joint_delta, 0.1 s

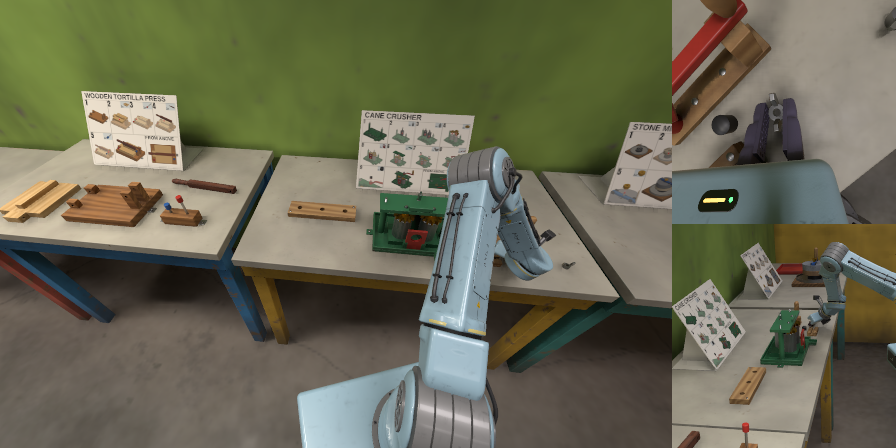R joints 28 60 -41 111 -20 -48 -113, 399 -516 16, 44 -60 -67, -81 -59 0, 17. Torso joints 505. Base. Camera 19 166 695, 69 -16 -71, -22 -97 0

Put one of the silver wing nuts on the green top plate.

R494476495506476516505483 B500500500
